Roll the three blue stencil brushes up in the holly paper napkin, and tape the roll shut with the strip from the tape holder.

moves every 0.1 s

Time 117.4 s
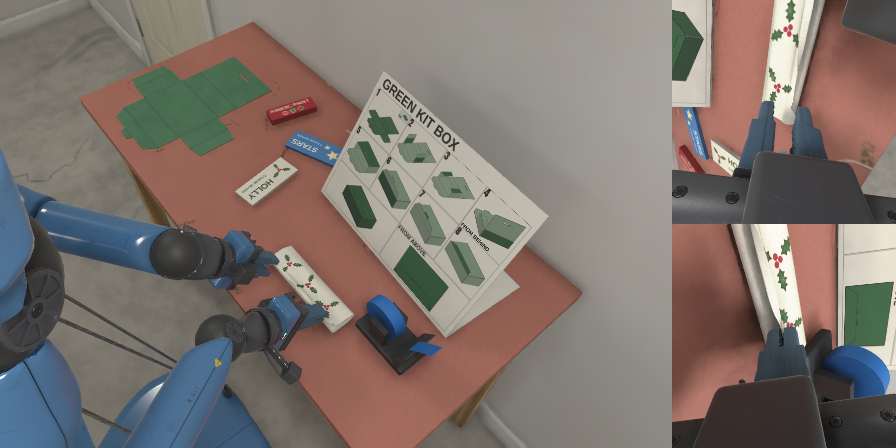C554 R497722360562561549548421538002e440654261 L473714382548579539439562451019e366656377

L505496501494500508500
L506497500494500508500
L505498500493500508500
L505499501493500508500
L505500500493500508500
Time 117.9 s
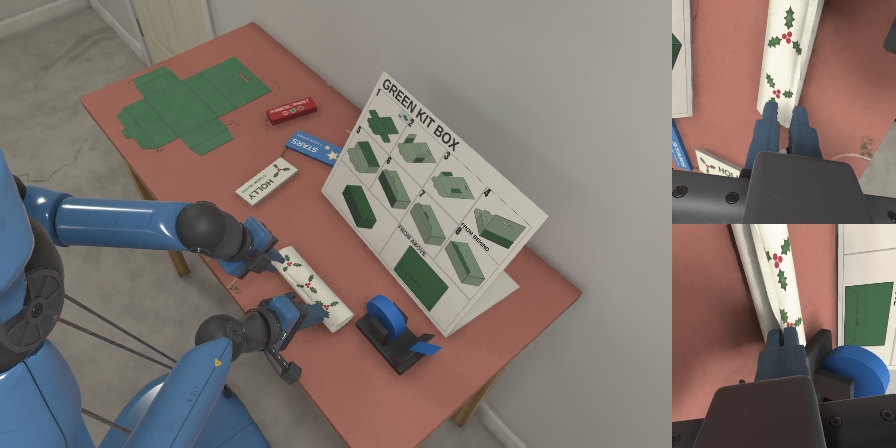C554 R497722360562561549548421538002e440654261 L476713382535589528430545444013e374657374

L506501500493500507500
L507502500493500507497
L508502500493500507500
L509501499493500507506
L509501499492501507500
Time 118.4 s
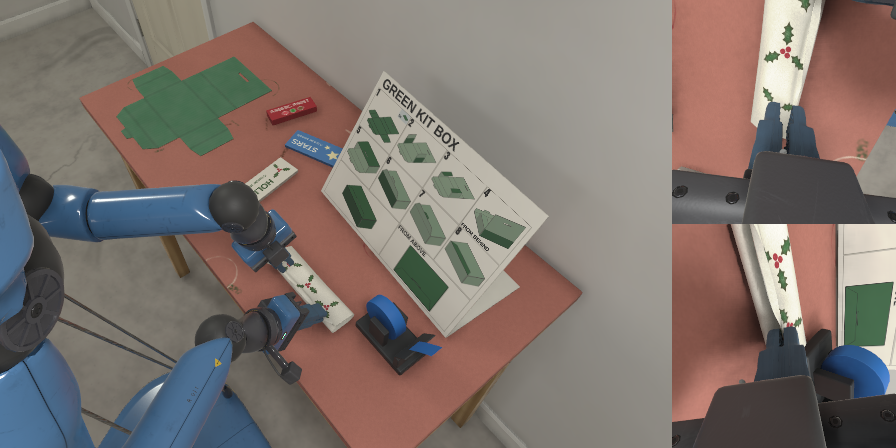C554 R497722360562561549548421538002e440654261 L480714382523596515425527439009e385658373

L509502499492501507500
L509503498493500507500
L509503497493500507500
L509503496493500507503
L509505494494500508503
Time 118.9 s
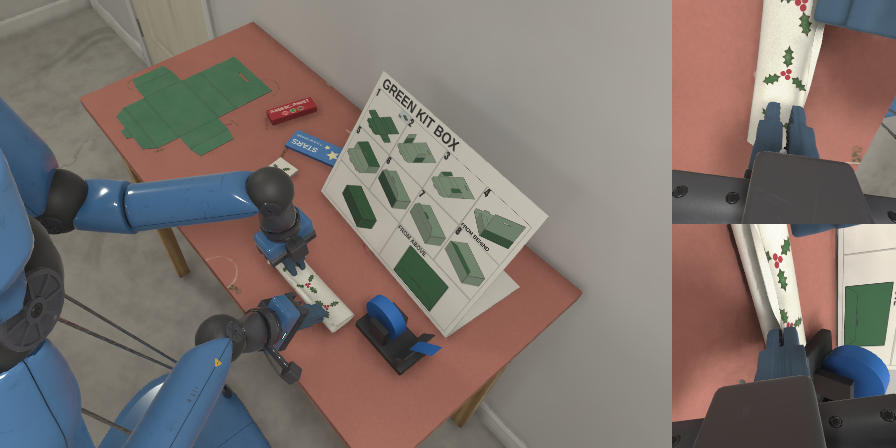C554 R497722360562561549548421538002e440654261 L485716380509600501422507437011e398656374

L509509491496500508503
L509512490497500508497
L507513493499500505500
L504512497501500503500
L501510499
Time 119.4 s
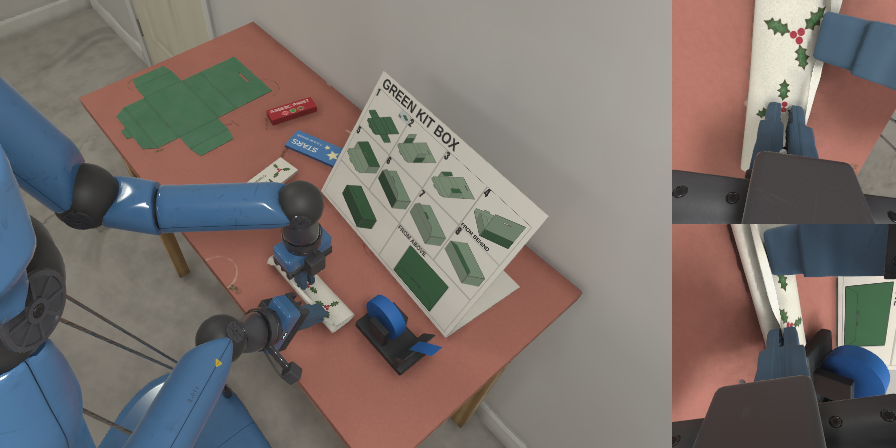C554 R497722360562561549548421538002e440654261 L489722376498600498422497437008e410654374

R499499500 L500506500501500500500
L499503500501500499497
hold
L500500500500500500508
hold
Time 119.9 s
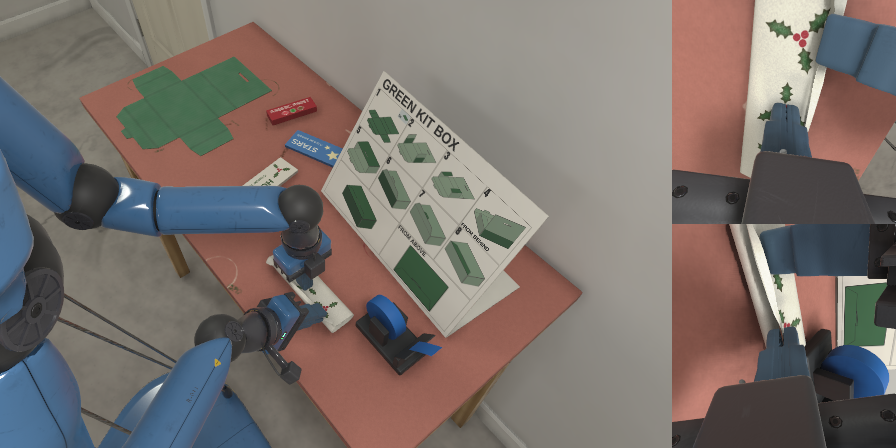C554 R496721360562561549548421538002e440654261 L489724376499600499422498437000e410653374

hold
hold
hold
hold
hold
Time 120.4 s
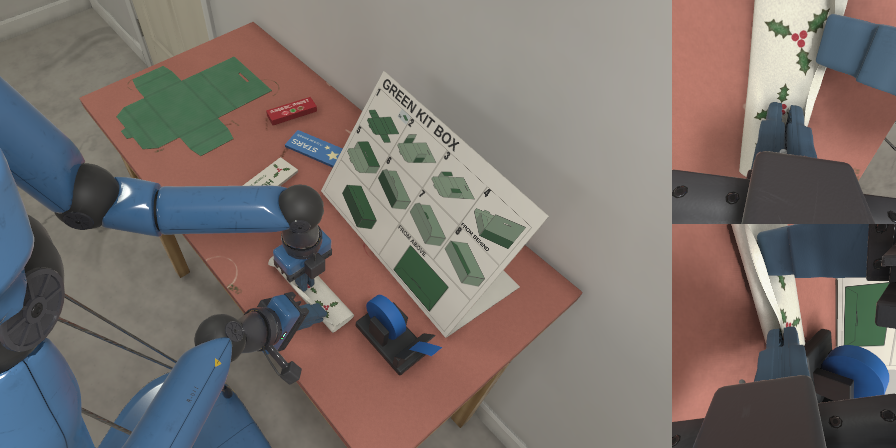C554 R496721360562561549548421538002e440654261 L489724376499600499422498437006e410653374

hold
hold
hold
L500501500
hold
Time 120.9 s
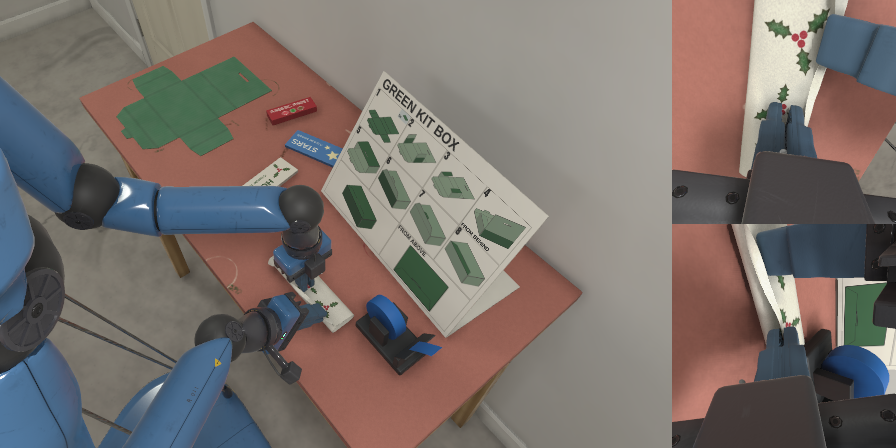C554 R496721360562561549548421538002e440654261 L489724376498600499422498437006e410653374

L500501501
hold
L500501500
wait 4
R500500500500500500515
R500500500500500500514
hold
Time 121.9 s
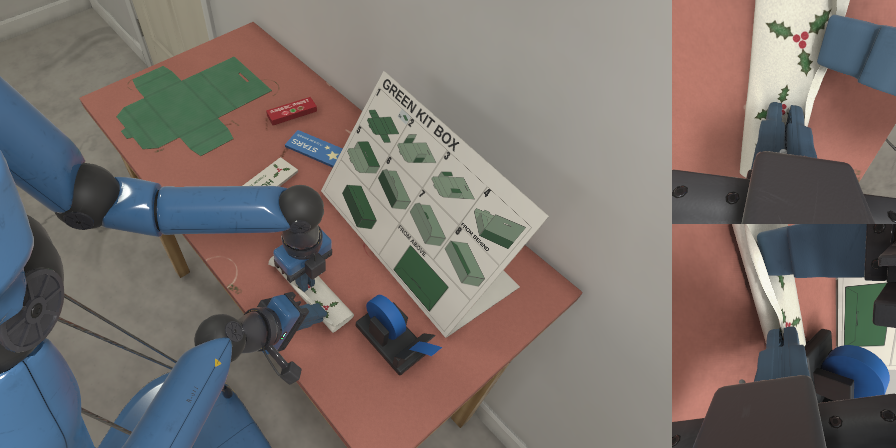C554 R496722360562561549548421538002e440654261 L489724377499600499422498437006e410653374

hold
hold
hold
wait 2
R498498498
R496496497
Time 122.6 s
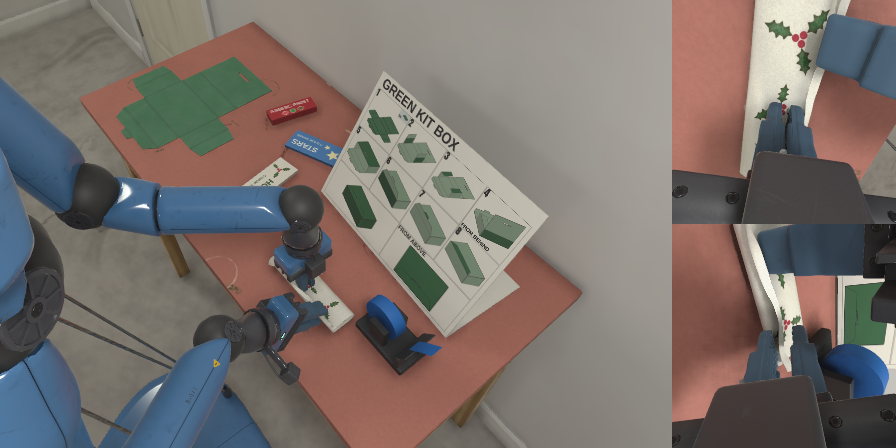C554 R496721360562562549548421538016e440653260 L489724377499600499422498437006e410653374

R494494495
R493492494
R492490492499500501500
R492489491498500503500
R497490493497500504500
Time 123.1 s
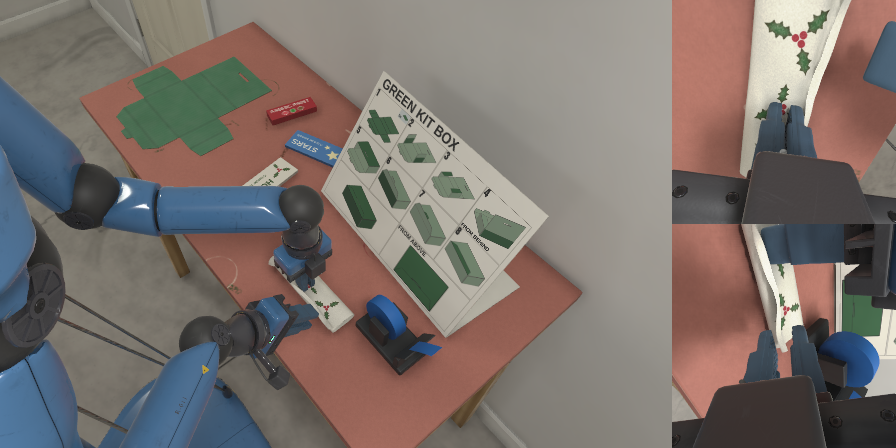C554 R492716355560564548550423540016e440651254 L489724377499600499422498437006e410653374

R502492494498501504500
R504492494499501505500
R504492493500501507504
R505492492501502509500
R507492491503503510500
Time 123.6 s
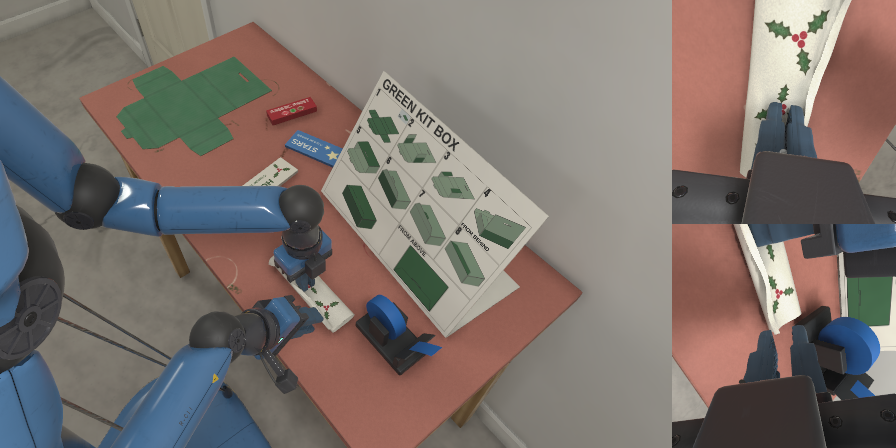C554 R494712351552572546561431538020e434650253 L489724377499600499422498437006e410653374

R508493490504504512500
R509493489505504513500
R510493488506505514500
R510494488506505514500
R509495488506505514500
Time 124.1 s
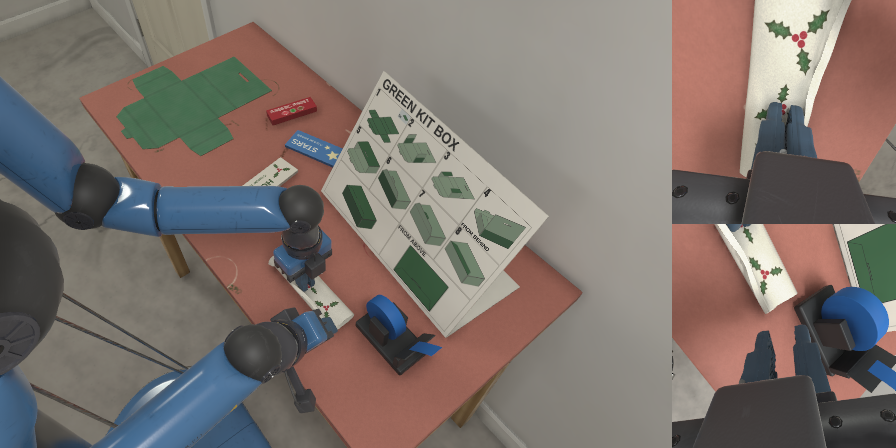C554 R499708345538578550579444527020e421650260 L489724377499600499422498437006e410653374

R509494488506506514500
R510494488506506514500
R510494488505506514500
R510493488504505513500
R510493489503505512500
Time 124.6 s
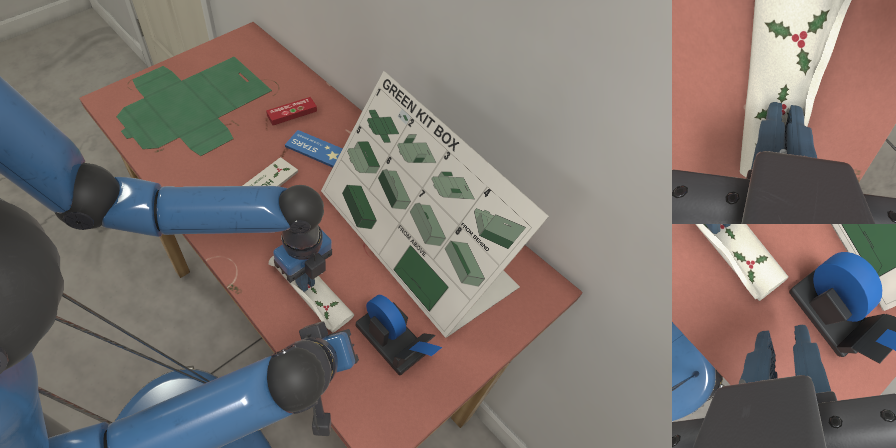C554 R505704338521580556594467511020e417652274 L489724377499600499422498437006e410653374

R510493489501505512500
R511492489501505512504
R513493490501505513500
R515494490501506513500
R516493489500506512497
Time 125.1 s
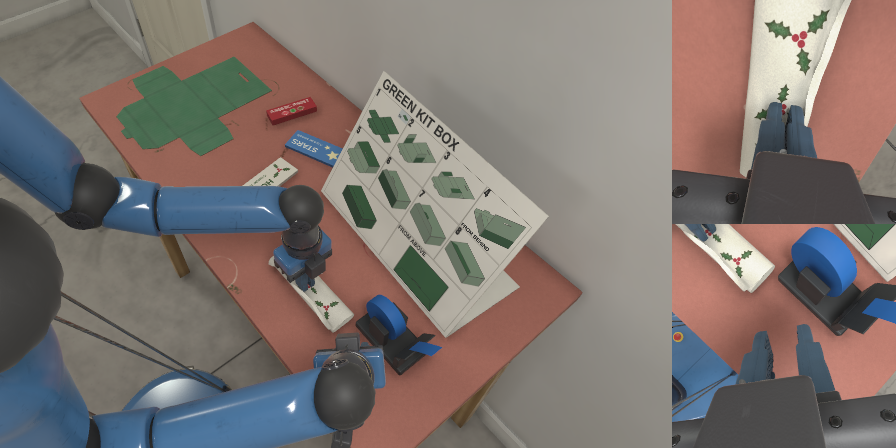C554 R512701332508582556600490500024e427655283 L489724377499600499422498437006e410653374

R515493489500506512500
R516492489500506513500
R516492489500507513500
R517491491500507512500
R517492492500506512500
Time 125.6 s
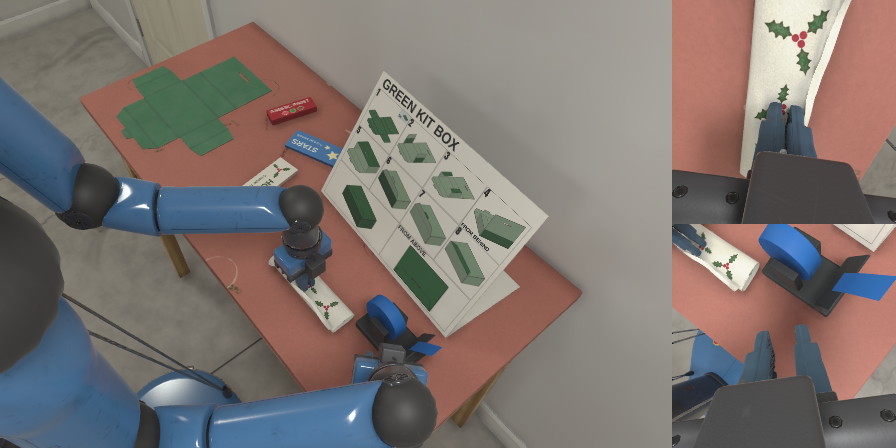C554 R521696326495582557598514488021e443658287 L489724377499600499422498437006e410653374

R517493493499506512500
R516494494499507512505
R516495495499507512500
R515495496498507512500
R515496497498507512497
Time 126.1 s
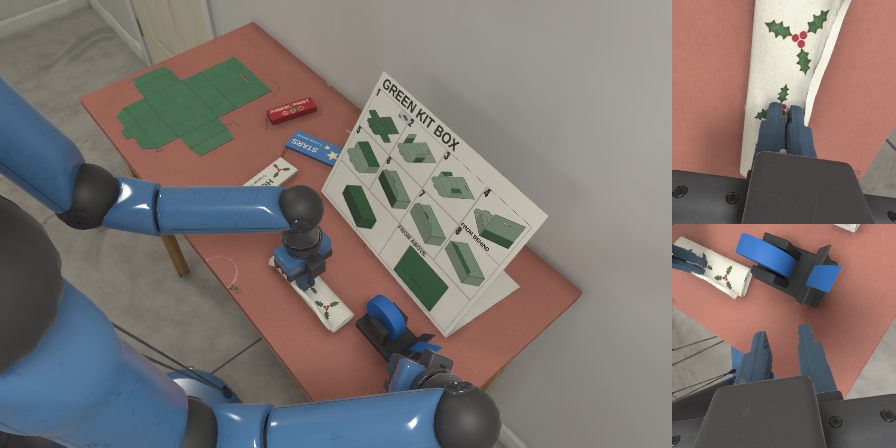C554 R530693323483581556590536475026e459657288 L489724377499600499422498437006e410653374

R514497499498506511500
R512498501497506511500
R511499502497506511500
R511499502497506511500
R511500503497507511500
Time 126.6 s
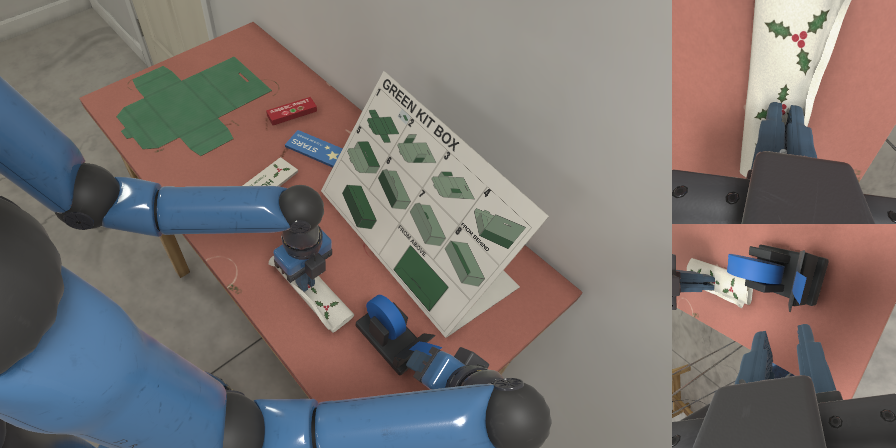C554 R536692324472579555576553462023e472655288 L489724377499600499422498437006e410653374

R511501504497507511500
R511502505497506510500
R510503505496506509500
R509503505496506508500
R509503505497505508500
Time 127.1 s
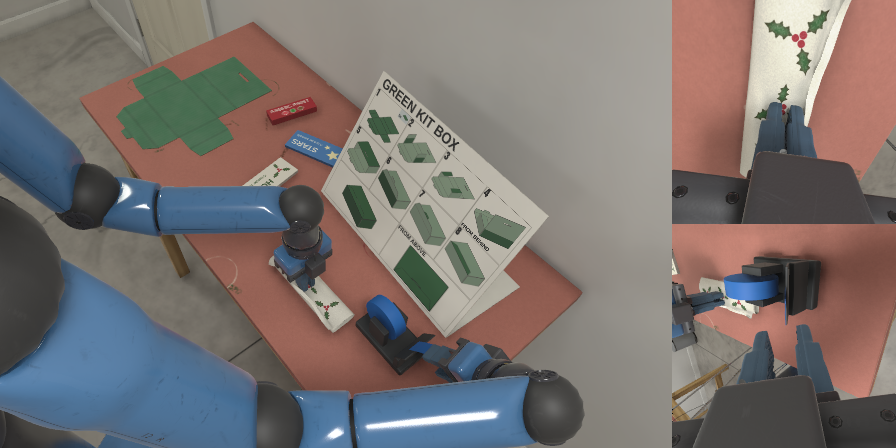C554 R542694326464576554560563450023e482651289 L489724377499600499422498437006e410653374

R507502504497504507500
R504501502
hold
hold
hold
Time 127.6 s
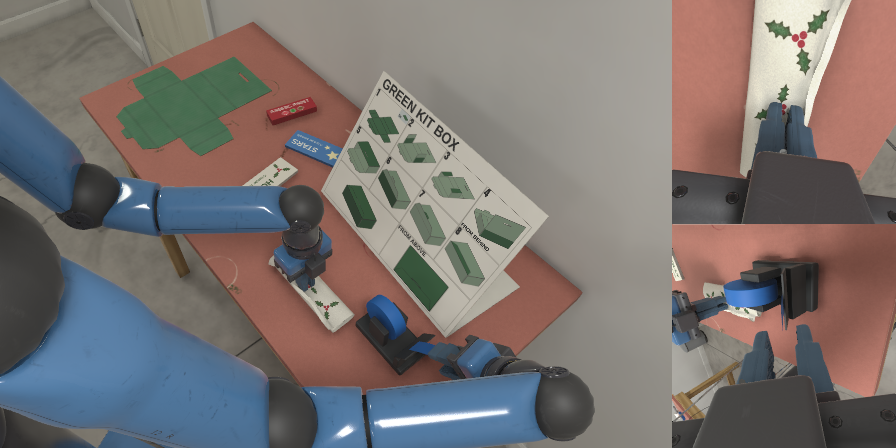C554 R543695327462576553556564447023e486649290 L489724377499600499422498437006e410653374

R503501502499502503500
R506502503498503505500
R506503504498503505500
R505502504498503504500
R503502503499502503500
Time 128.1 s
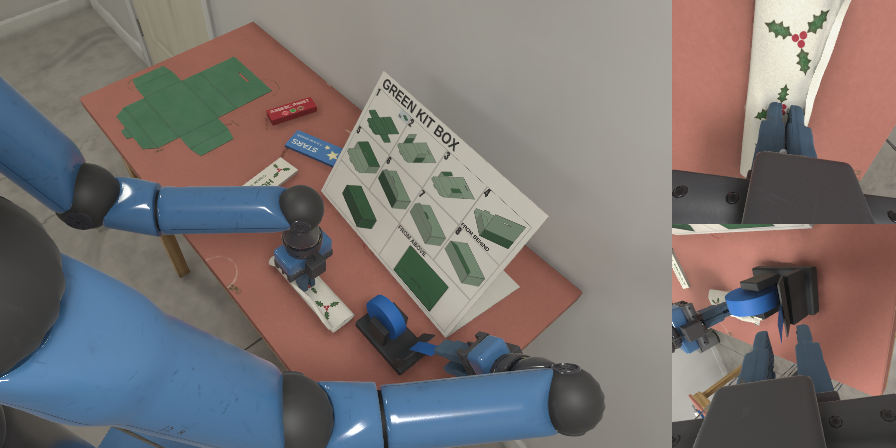C554 R546696329459574553548567443023e490647291 L489724377499600499422498437006e410653374

R502501502499501502500
hold
hold
hold
L500501501
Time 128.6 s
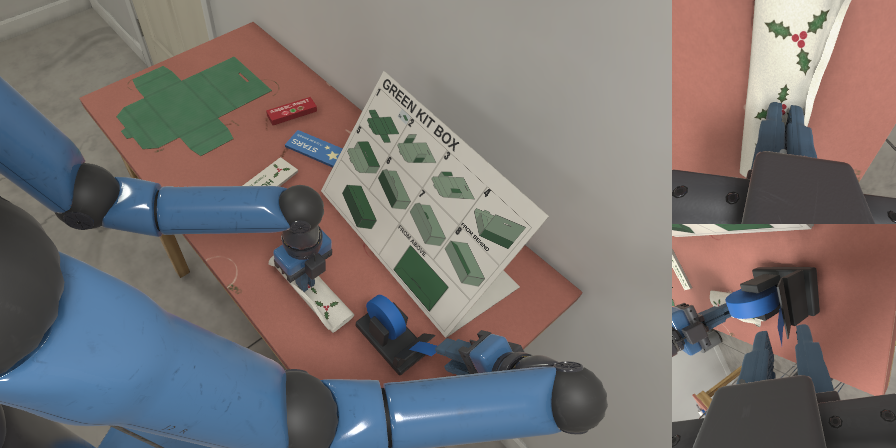C554 R546696329458574552546567442023e491646291 L489724377499600499422498437006e410653374

L501501501
L503501502
R500500500 L504501503
L505501504
L505501505
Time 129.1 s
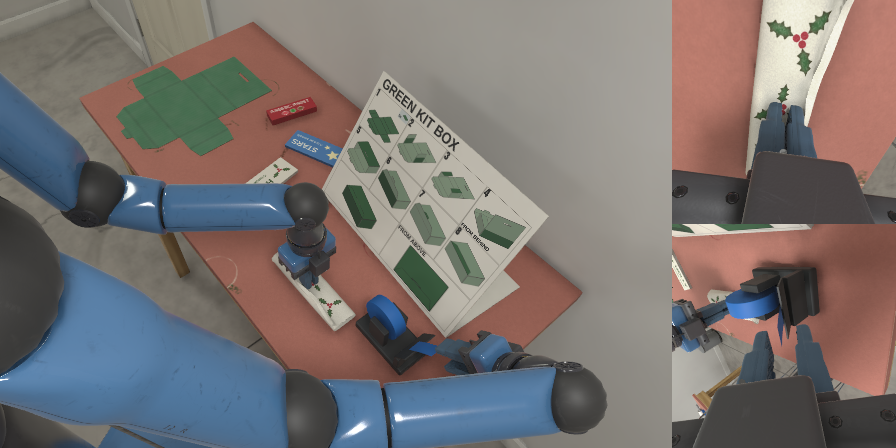C554 R546696329458574552546567442023e491646291 L491724378498600499422498437006e412653374

L505501505
L505501504
L505501504499500501500
L505501505
L505502505
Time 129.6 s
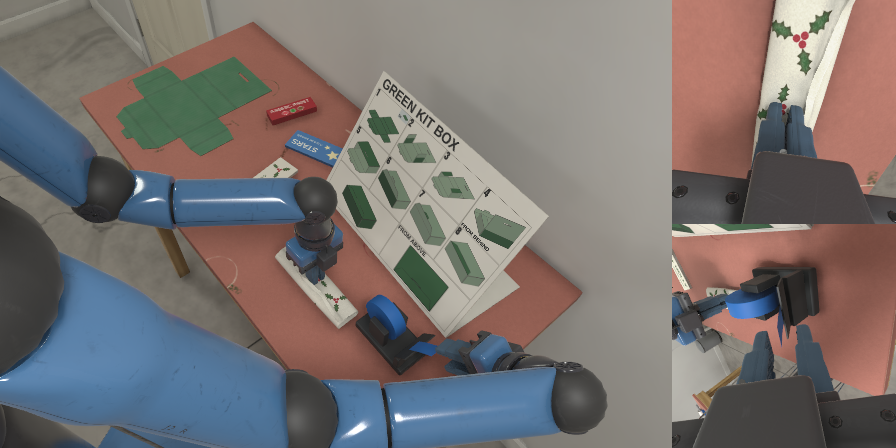C554 R546696329458574552546567442023e491646291 L494724380498600498422497437006e416651375

L504502504499500501500
L504501504
L504501504500500501500
L503502503500500501500
L501501502
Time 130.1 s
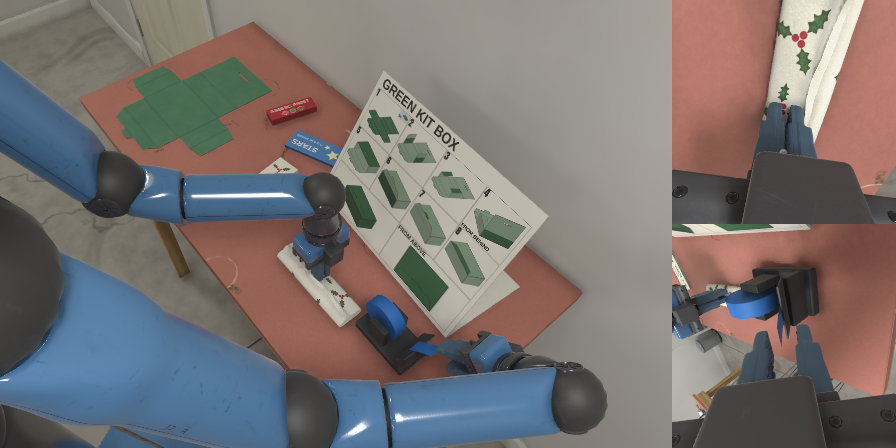C554 R546696329458574552546567442023e491646291 L496724382496600497422495437006e420650377

L500501501
hold
hold
hold
hold
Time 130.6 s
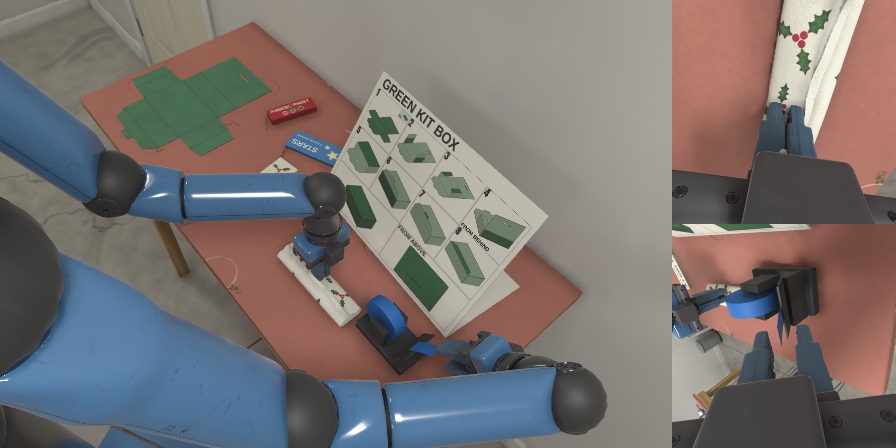C554 R546696329458574552546567442023e491646291 L496724382496600497422495437006e420649377

hold
hold
hold
hold
hold
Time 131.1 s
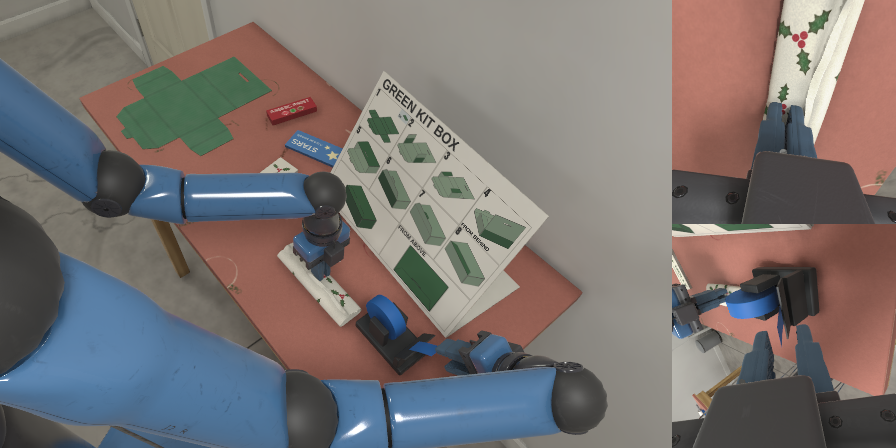C554 R546696329458574552546567442023e491646291 L496724383496600497422495437006e420649377

hold
L499500500
L499499500
L499498500
L499497499501500499500
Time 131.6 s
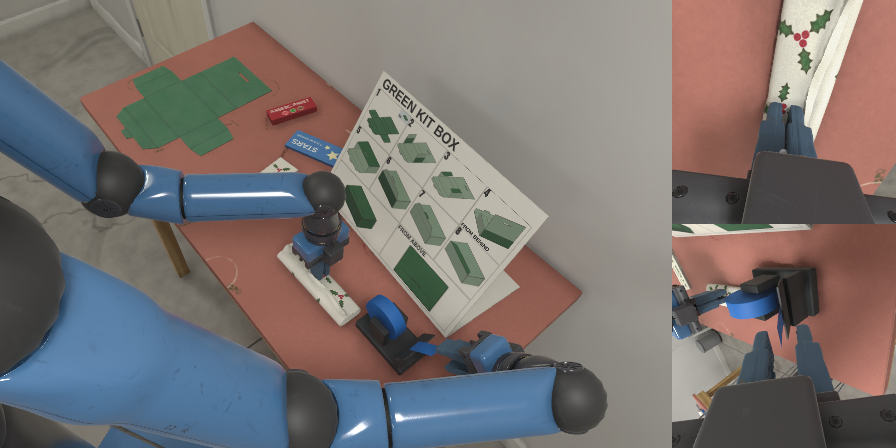C554 R546696329458574552546567442023e491646291 L496724383496600497422495437006e420650377

L498497498501500498500
L497498497501500498500
L496499497
L496499497501500499500
L496500497501500498500
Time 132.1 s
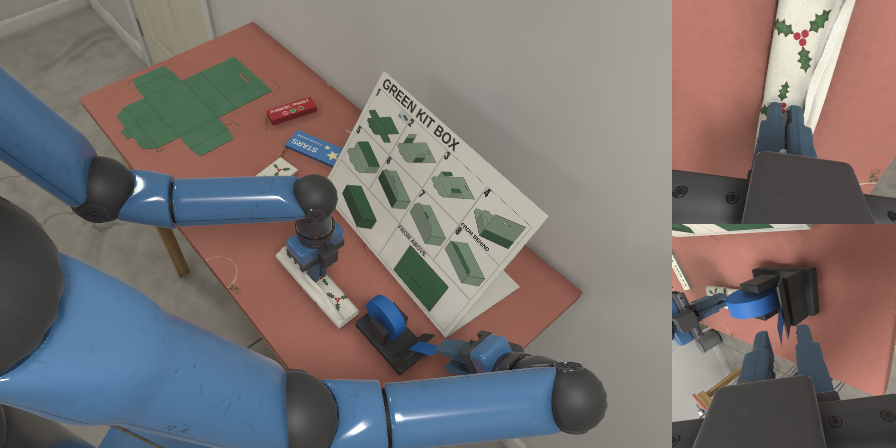C554 R546696329458574552546567442023e491646291 L494723381499600499422499437006e416651376

L496500496501500498500
L497500496502500498500
L497500497
L497501497501500499500
L498501498501500499500
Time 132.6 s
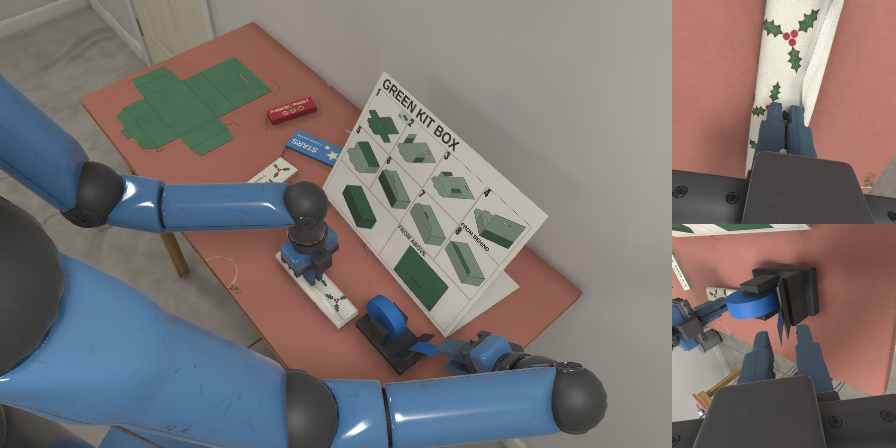C554 R546696329458574552546567442023e491646291 L492723379502600502422503437006e412653374

L498502499
L499502499
L499502499
L500502499
hold
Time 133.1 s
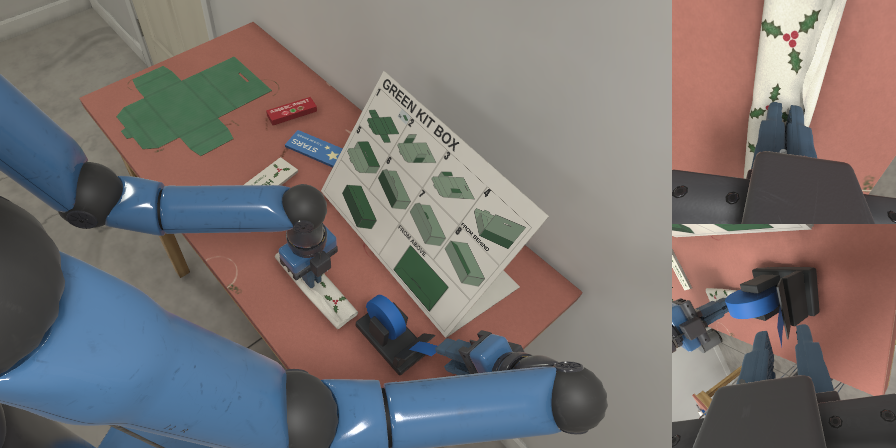C554 R546696329458574552546567442023e491646291 L492724379502600502422503437006e411653374

hold
hold
hold
L500501501
L501501502
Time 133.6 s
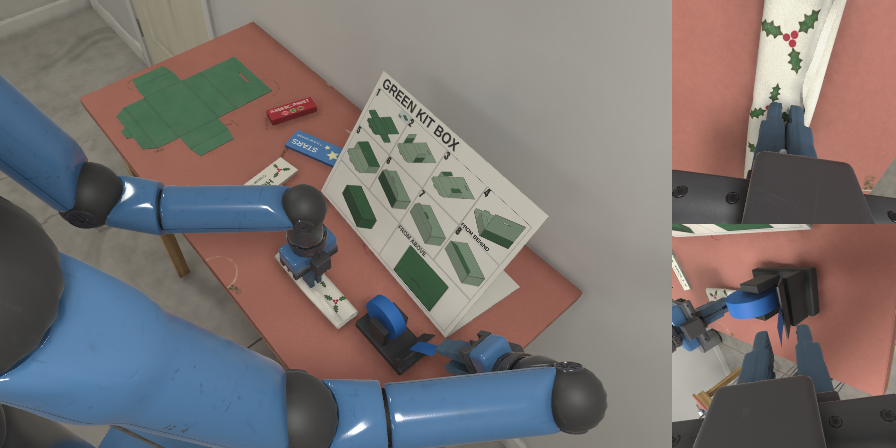C554 R546696329458574552546567442023e491646291 L492724379502600502422503437006e412653374

R500500500 L503501502
L504501503
L504501504
L504501504499500501500
L505501504
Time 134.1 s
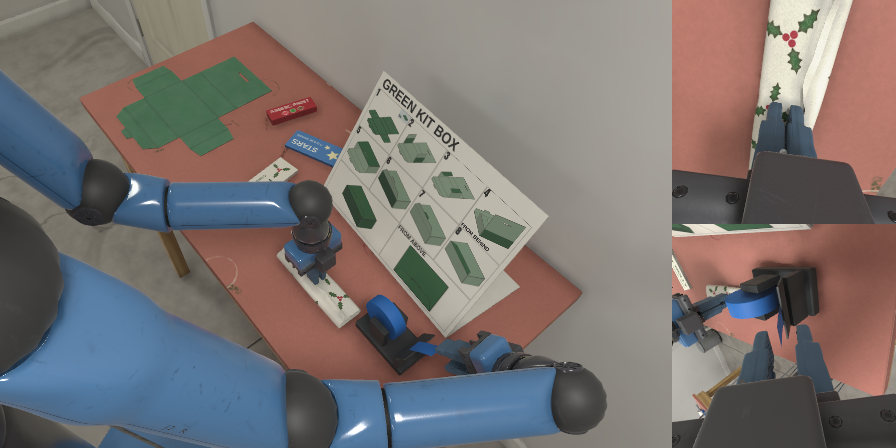C554 R546696329458574552546567442023e491646291 L494724381501600501422502437006e414652375

L505502504
L504502504
L504502504499500501500
L504502504
L504502504499500501500
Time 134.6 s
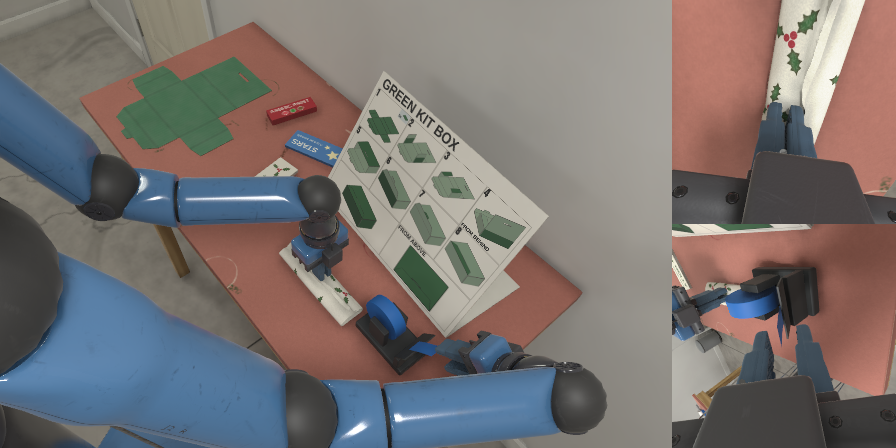C554 R546696329458574552546567442023e491646291 L497724383500600500422500438006e418650376

L504502504499500501500
L503503503499500502500
L502503502
hold
L499502501
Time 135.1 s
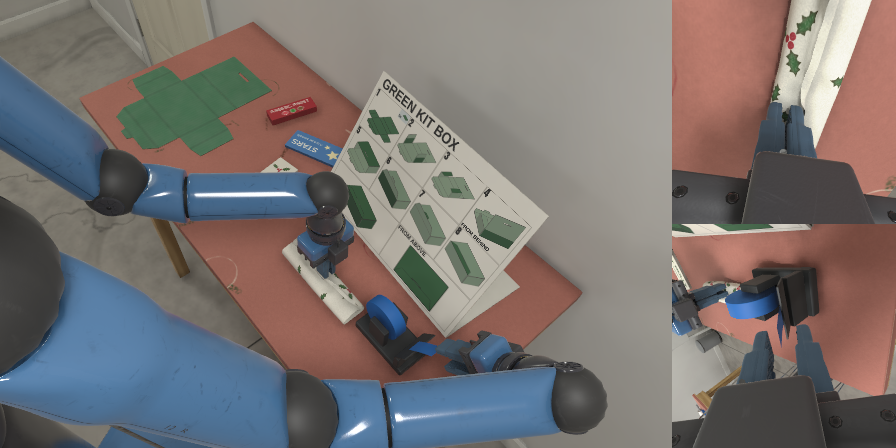C554 R546696329458574552546567442023e491646291 L499724384499600499422498438006e421649377

hold
L499502500
hold
hold
R499500500 L498500500
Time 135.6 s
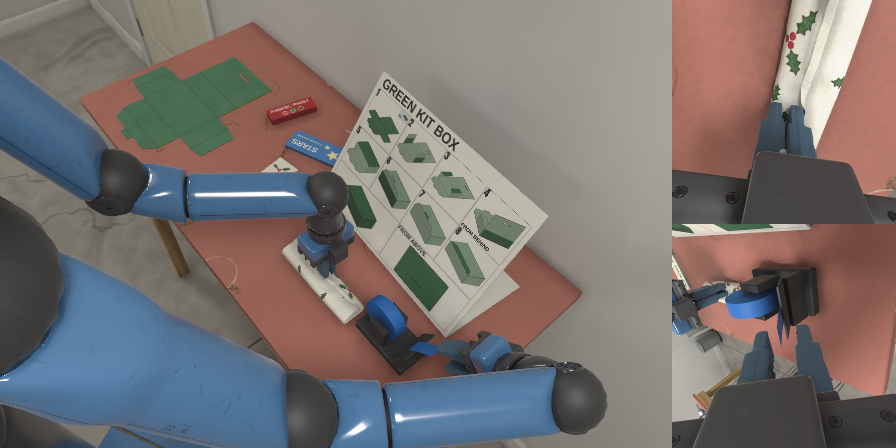C554 R546696329458574552546567442023e491646291 L499724384499600499422498438006e421649377

R498500501 L498499500
R497500501 L499497500
R496500502 L500495500
R496501503 L499496501
R496501503 L498498503
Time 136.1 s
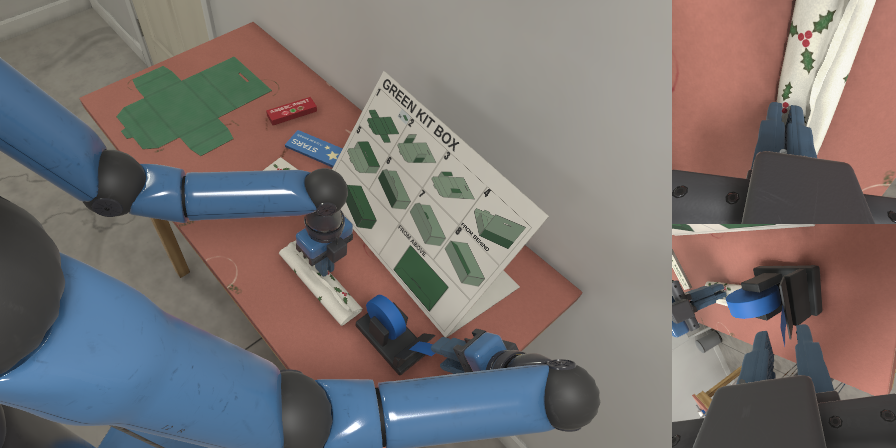C554 R545697330458574552546567442023e490647291 L498723384498600499422498438006e420649377

R496502502 L496499505
R496503502 L494500506
R497503503 L493500507
R497503504 L494500507
R496503503 L495500506
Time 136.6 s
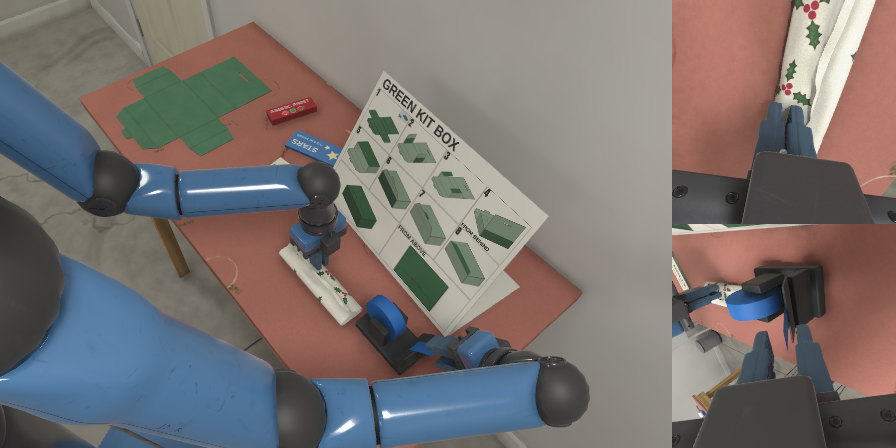C554 R543698331458574552546567442023e488648292 L495723388499600499422498438006e418650378

R497503502 L495500505
R498503502 L497502504
R498503502 L498504502
R499502502 L499504501
R500501501 L499503500
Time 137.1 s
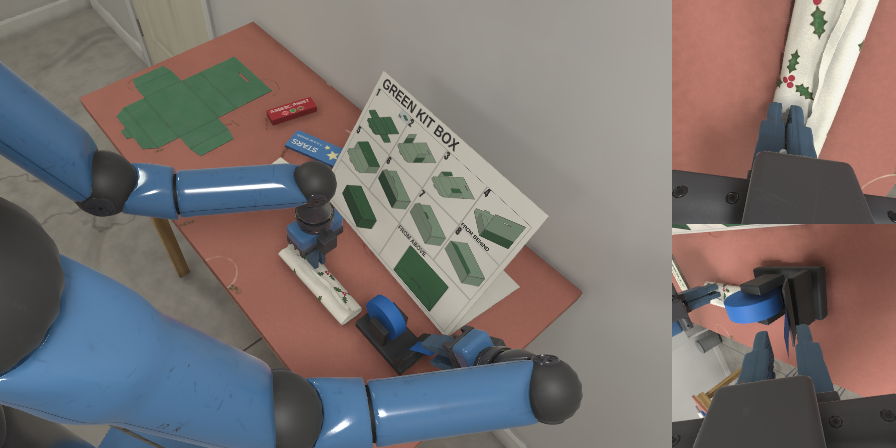C554 R542700333458574552546567442023e487649292 L494724389499600499422498438006e417651378

R500501500
hold
hold
hold
hold
hold
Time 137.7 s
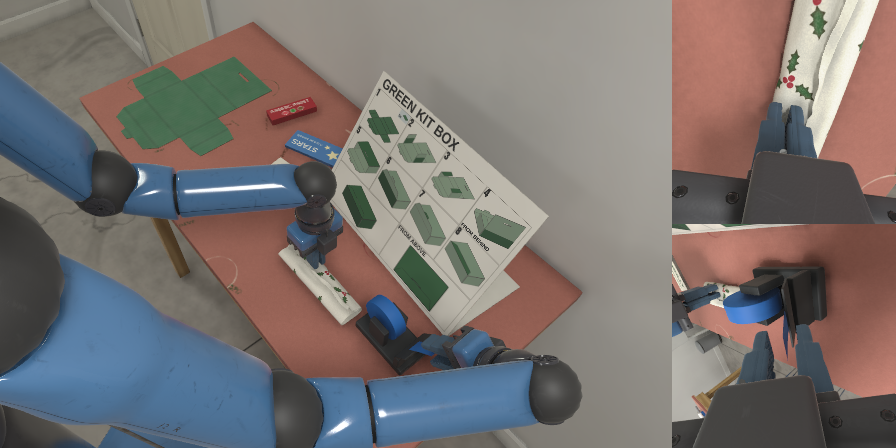C554 R542700333458574552546567442023e487649292 L494724389499600499422498438006e417651378

hold
R500499500500500500494
hold
hold
R500500500500500500494
hold
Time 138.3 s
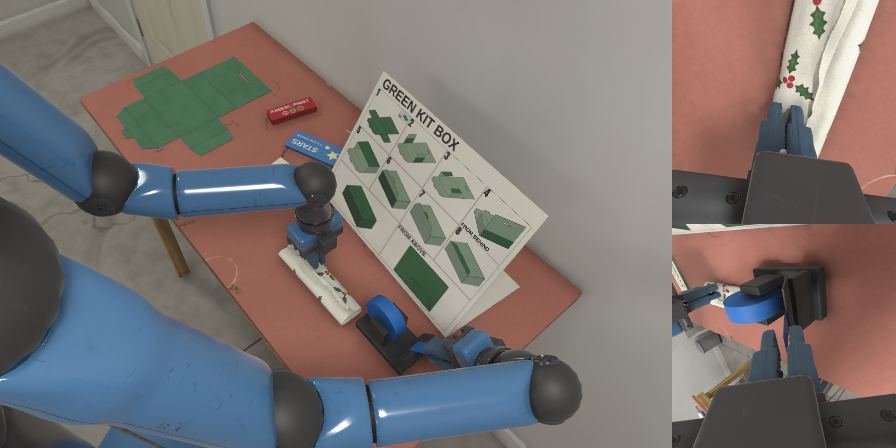C554 R542700333458574552546567442011e487649292 L494724389499600499422498438006e417651378

R500500500500500500497
hold
R500500500500500500497
hold
hold
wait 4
